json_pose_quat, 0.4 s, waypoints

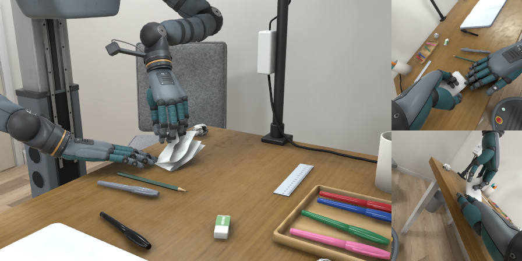R 240 -114 698, 21 23 -95, 62 72 31, 30, tips 55 104 74, 27 143 97, 4 154 101, -18 145 97, -40 123 85. L 292 -6 799, -14 0 -99, -86 49 12, 24, tips 17 -45 122, 22 -83 125, 5 -84 126, -12 -85 122, -28 -87 110. Camera 869 -703 1085, -54 79 -30, 83 56 -2
{"right": {"position": [0.240, -0.114, 0.698], "rotation": [0.058, 0.345, 0.926, 0.145], "gripper": 0.030, "thumb": [0.055, 0.104, 0.074], "index": [0.027, 0.143, 0.097], "middle": [0.004, 0.154, 0.101], "ring": [-0.018, 0.145, 0.097], "little": [-0.040, 0.123, 0.085]}, "left": {"position": [0.292, -0.006, 0.799], "rotation": [0.060, 0.504, -0.861, -0.036], "gripper": 0.024, "thumb": [0.017, -0.045, 0.122], "index": [0.022, -0.083, 0.125], "middle": [0.005, -0.084, 0.126], "ring": [-0.012, -0.085, 0.122], "little": [-0.028, -0.087, 0.110]}}

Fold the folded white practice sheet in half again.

{"right": {"position": [0.236, -0.119, 0.687], "rotation": [0.046, 0.346, 0.929, 0.124], "gripper": 0.015, "thumb": [0.056, 0.104, 0.074], "middle": [0.003, 0.133, 0.119]}, "left": {"position": [0.288, -0.005, 0.774], "ring": [-0.012, -0.084, 0.122]}}
